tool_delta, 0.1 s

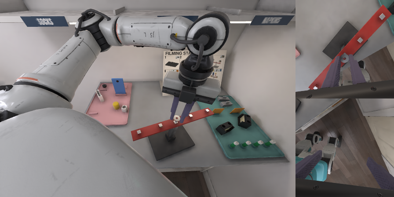R 337 252 -78, -11 99 -13, 80 0 -60, 128. L 108 303 206, 0 100 0, 93 0 -37, 24. Base. Head 38 45. Camera 1360, 0 71 71, 100 0 0

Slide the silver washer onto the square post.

R500500500 L499501502500500500496 B500500500
